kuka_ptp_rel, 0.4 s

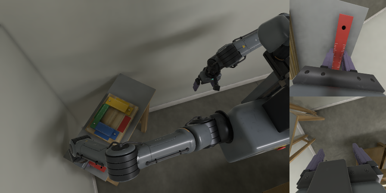R joints 110 1 -89 112 -84 19 -158, 314 64 195, 0 0 -100, 0 -100 0, 94. L joints 23 115 -78 88 -37 24 126, 138 750 15, 0 0 -100, -74 68 0, 29. Torso joints 478. Base. Camera -110 548 1132, 43 -15 -89, -28 -96 3

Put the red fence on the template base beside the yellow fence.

L: PTP_REL {A1 0.00, A2 0.59, A3 0.21, A4 0.17, A5 -0.29, A6 0.39, A7 -0.18}
L: GRIP(0.0)
